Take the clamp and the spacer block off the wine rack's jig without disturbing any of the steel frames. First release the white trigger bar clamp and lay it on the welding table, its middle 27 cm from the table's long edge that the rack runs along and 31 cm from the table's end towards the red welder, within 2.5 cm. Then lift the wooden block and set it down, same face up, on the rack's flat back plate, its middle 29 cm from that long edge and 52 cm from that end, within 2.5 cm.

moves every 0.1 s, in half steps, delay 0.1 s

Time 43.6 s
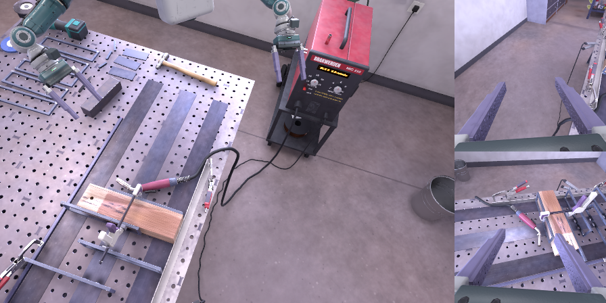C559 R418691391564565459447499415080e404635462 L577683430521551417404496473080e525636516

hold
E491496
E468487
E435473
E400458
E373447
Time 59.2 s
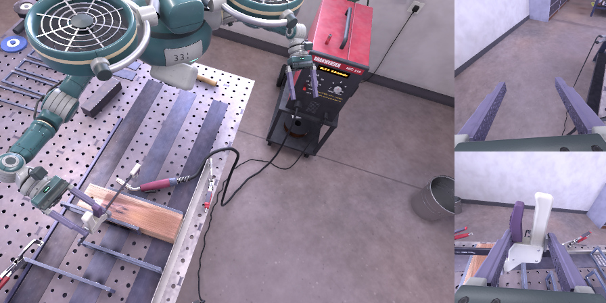C559 R442693304584534458459492409055e403680383 L595699428521551417404496473080e548687518

R498460501e500460500 L500460500e499460498
R500460500e500460500 L502460499e500458500
R500458500e500460500 L502462499e500460500
R499458498e500460500 L500462500e500460500
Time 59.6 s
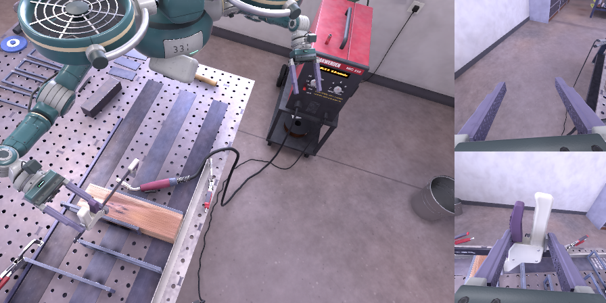C559 R442685304584534458459492409055e403672383 L595691428522551417404496473080e548679518

R497460499e500462500 L498462501e498462501
R500462500e500462500 L500462500e497462499
R500462500e501462502 L499464498e497462499
R500466500e503462501 L499468498e497462499
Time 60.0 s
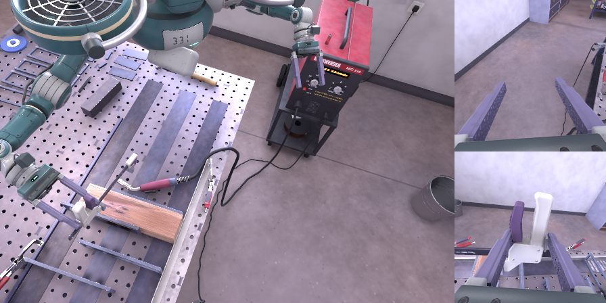C559 R442677304584534458459492409055e403665383 L595684428521551417404496473080e548672518

R500476500e503468501 L500478500e496468500
R500486500e501482502 Le495480498
L500496500
hold
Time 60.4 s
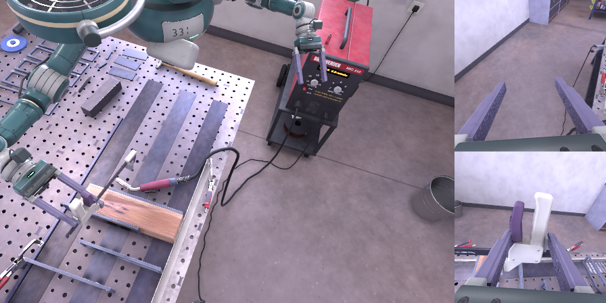C559 R442674304584534458459492409055e403658383 L595680428521551417404496473080e547666518

hold
hold
R502508521503494503500
R504520543505484507500
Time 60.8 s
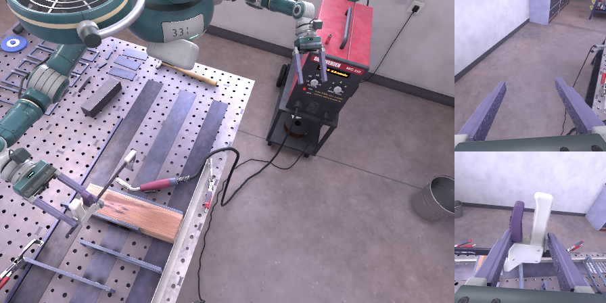C559 R442674304584534459459492409055e403658383 L595680428521551417404496473080e547666518

R507536568504474511500
R509542583505468513500
R509550595506464515500
R510550597506464515500
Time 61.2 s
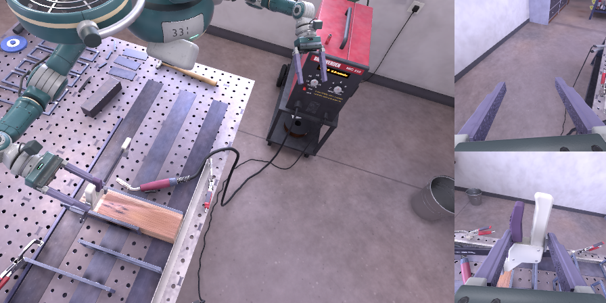C559 R444681319587543475477491403055e400662387 L595680428521551417404496473080e547666518

R510550597507462517500
R509548595505462517500
R509546593503462518500
R509544593502464516500
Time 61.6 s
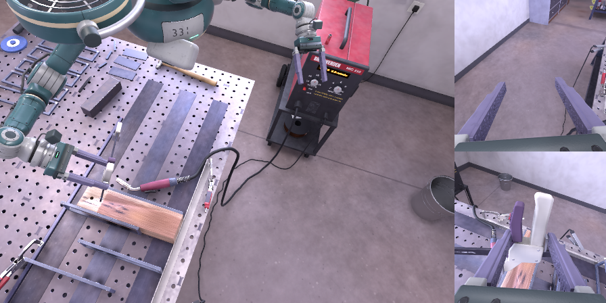C559 R446691338584554498503491400055e396666393 L595680428521551417404496473080e547666518

R508542591502464516500
R507540590500462517500
R509540589498462518500
R508540587498464518500
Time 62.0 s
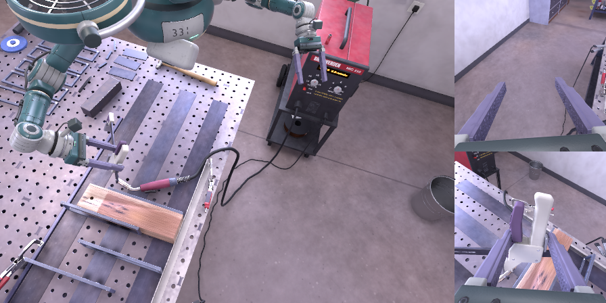C559 R448700356575564518529492405055e394669399 L595680428521551417404496473080e547666518

R508538587497464519500
R508538585496462517500
R510538584494462517500
R509536583493464516500
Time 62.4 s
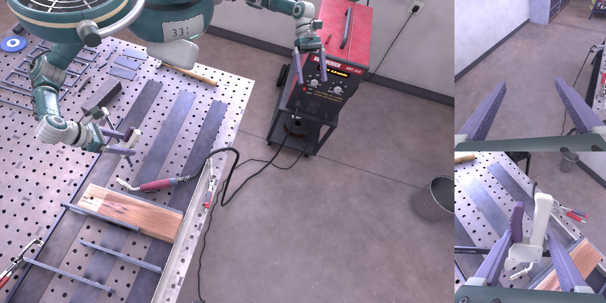C559 R450709373560573532554492416055e391670404 L595680428521551417404496473080e547666518

R510534580491466516500
R508536581491464514500
R509534578491464514500
R511534577489464515500
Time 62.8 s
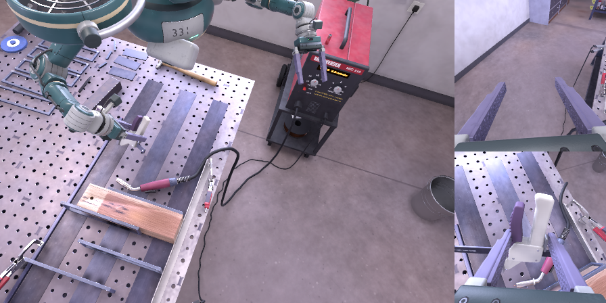C559 R452716389544581539573493433055e390672408 L595680428522551417404496473080e547666518

R513534577488464513500
R513534577487466511500
R512532575485466510500
R514532574485464510500
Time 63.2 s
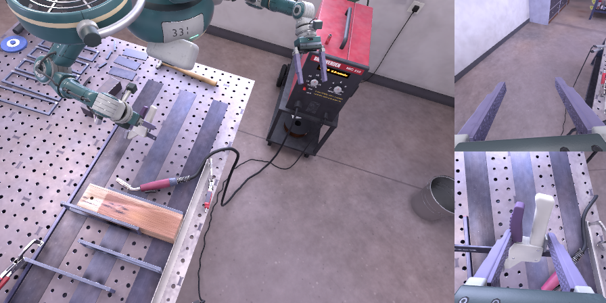C559 R455724405527588539588493454055e392675411 L595680428522551417404496473080e547666518

R515532571485464510500
R517532571484466508500
R518532573483466507500
R518530573483466505500
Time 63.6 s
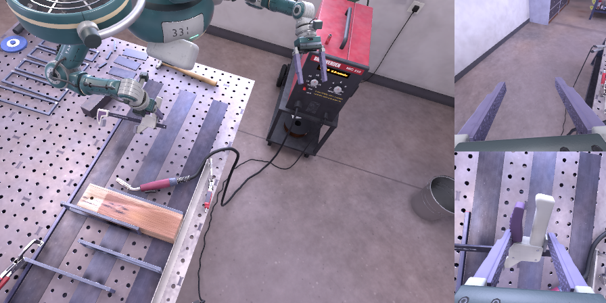C559 R459731420513594532597494478055e397680414 L595680428522551417404496473080e547666518

R519530570483466505500
R521530569482466503500
R523530568481466501500
R523528568481464501500
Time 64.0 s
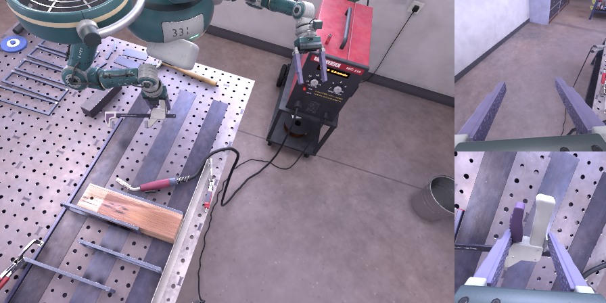C559 R463737434505598522600494503055e404686420 L595680428522551417404496473080e547666518

R525528570482464498500
R527530569482464498500
R525530570481466497500
R527528569481466497500
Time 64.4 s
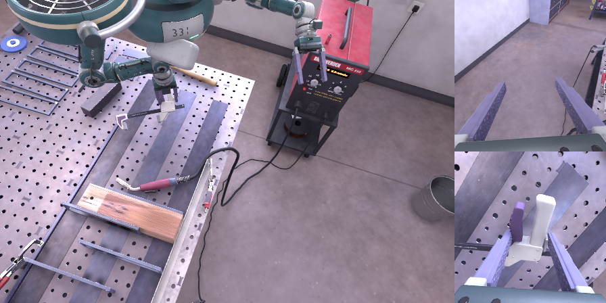C559 R468744448503600509595494530055e412690427 L595680428522551417404496473080e547666518

R529526568483466494500
R532528569484466491500
R532528569483466490500
R533526569483466490500e550500540
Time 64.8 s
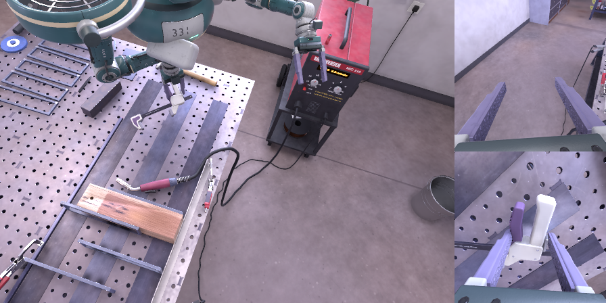C559 R475750462508600498585494553056e420692435 L595680428522551417404496473080e547666518

R533526569486466491500e552498540
R532528565486468491500
R523534553488474492500
R517538538493480494500
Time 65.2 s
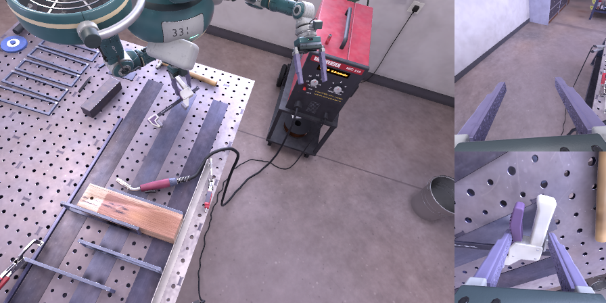C559 R482756475518598491569494572056e429691442 L595680428522551417404496473080e547666518

R510540520497490497500
R503536507499498498500
R499532503
R498530501504500499500
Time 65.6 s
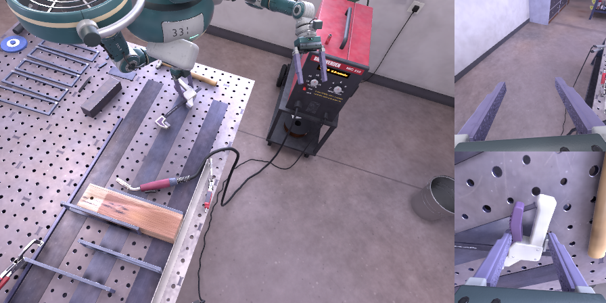C559 R484764479521597490565494576056e434690447 L595680428522551417404496473080e547666518

R500520500
hold
hold
hold
R498502501501502502519
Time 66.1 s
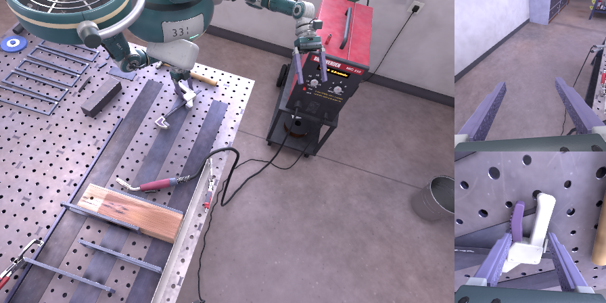C559 R484768479521597490564494577056e435690447 L595680428521551417404496473080e547666518

R498500501
hold
hold
hold
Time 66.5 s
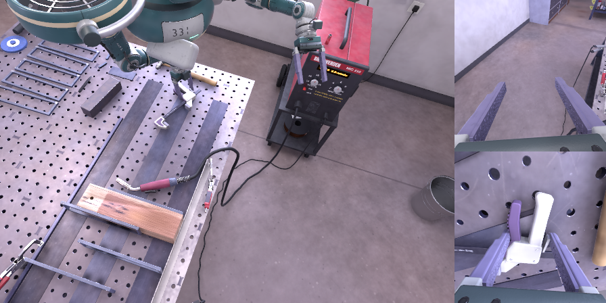C559 R483768479520597490565494576067e435690448 L595680428521551417404496473080e547666518

hold
hold
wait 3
R500490500
R498472501
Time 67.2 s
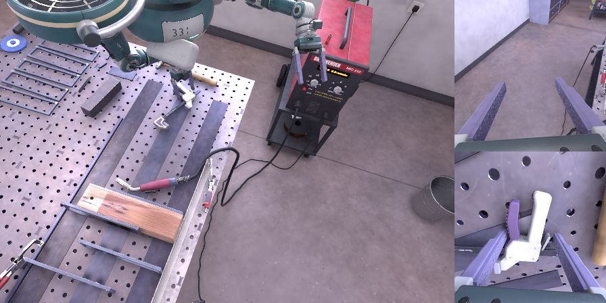C559 R483768479520597490565494576075e435690447 L595680428521551417404496473080e547666518

R494456502
R494452502e488504492
R496464501
R500482500
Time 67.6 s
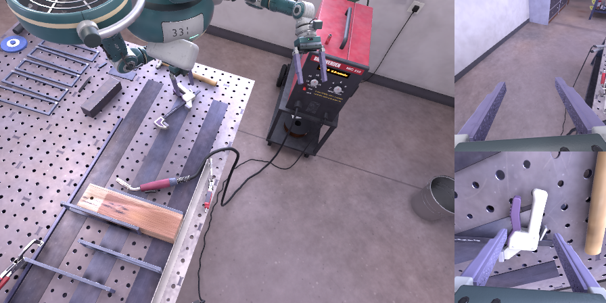C559 R483759479521597491565494576075e432690446 L595680428521551417404496473080e547666518

R498496501
hold
hold
R488492481496492500460
R475486458492484501460
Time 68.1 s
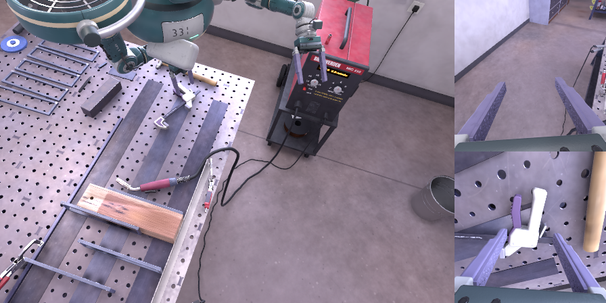C559 R482758479520597490565494576075e432691446 L595680428521551417404496473080e547666518

R458478431486474503460
R452474416483470505500
R446470405481466505460e457502418
R442470402480466504460e457494414
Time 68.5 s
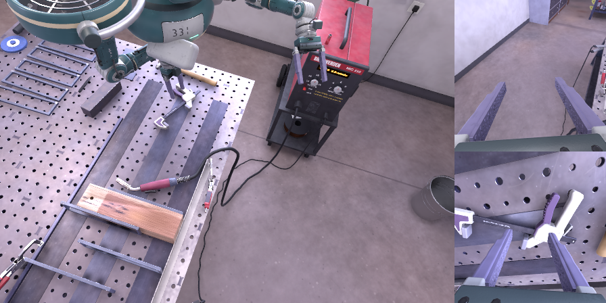C559 R474753466521597485550503587053e424692436 L595680428521551417404496473080e547666518

R442470402478464504460
R442470402479464506460
R444470402479464506500
R444470402479466506500
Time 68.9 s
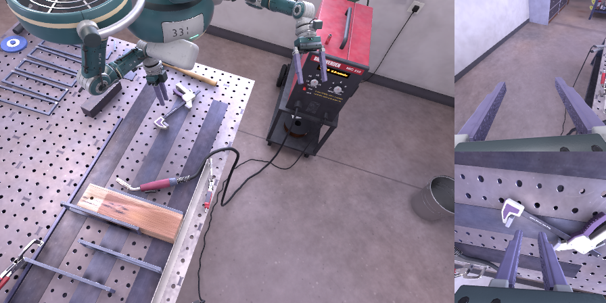C559 R462747446522595478526516595021e415690419 L595680428521551417404496473080e547666518

R445472403480466504500e449446419
R442474402480464504500
R442476402481464505500e427418441
R443476404479466506500e415406465
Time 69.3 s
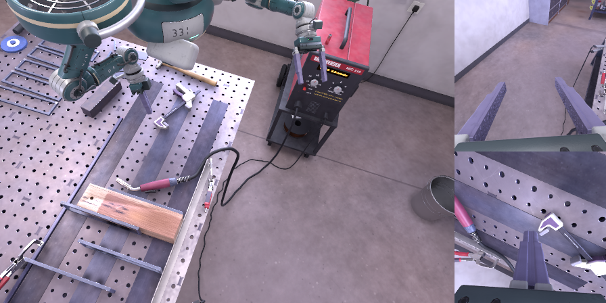C559 R451741427526592471502529596000e403679402 L595680428521551417404496473080e547666518

R446478405480466504500e416396484
R446480405480466504500e421388495
R446482405480466504500e430388508
R443482404481464505500
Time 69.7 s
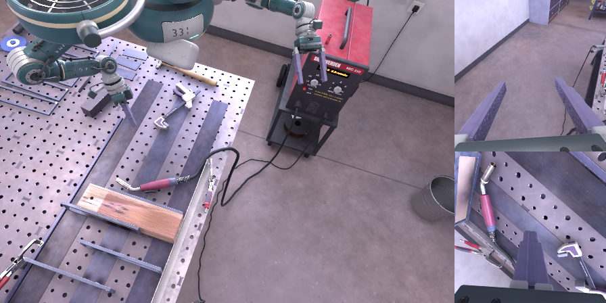C559 R439737408531589466478541588000e387658397 L595680428521551417404496473080e547666518

R443484404481464505500
R446486405480466504500
R446490407480466504500
R448492411482466503500
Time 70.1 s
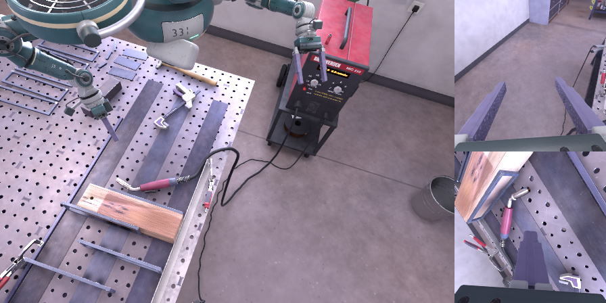C559 R428734389537585462457552574000e377638402 L595680428521551417404496473080e547666518

R453492418484470504500
R461494434486474503500
R466494440486478503500
R465496445488478503500
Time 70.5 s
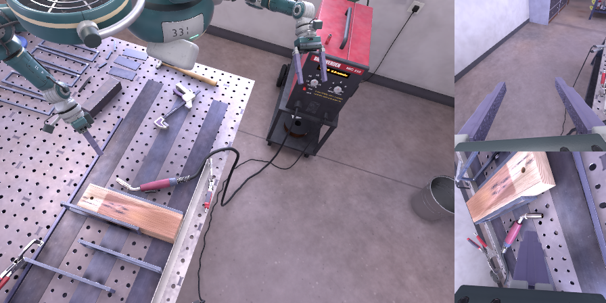C559 R419733373543582461442558557000e375632405 L595680428521551417404496473080e547666518

R467496449489480504500
R468496450489480504500
R468496446488480503500
R461494434486476503500
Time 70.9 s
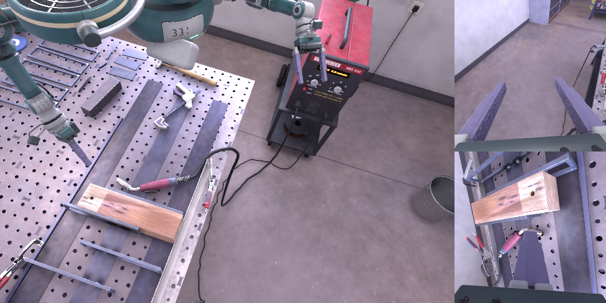C559 R412732363546580461433560543000e375632404 L595680428521551417404496473080e547666518

R458494426486472503500
R462494436488474503500
R471498453491482504500
R483498474494490502500
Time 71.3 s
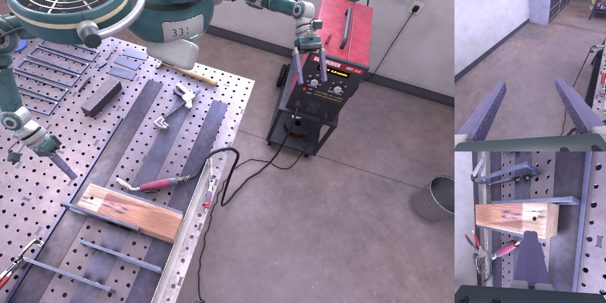C559 R404731350552577463426562525000e378636400 L595680428521551417404496473080e547666518

hold
hold
hold
R500504500 L500504500
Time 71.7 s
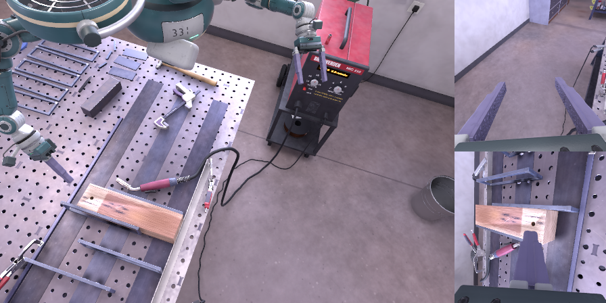C559 R403731347552577463425562522000e379638399 L595680428521551417404496473080e547666518

R500516500e500514500 L500516500e500516500
R500532500e500530500 L500530500e500532500
R500546500e500544500 L500544500e500544500
R498554501e502552499 L500554500e497548499
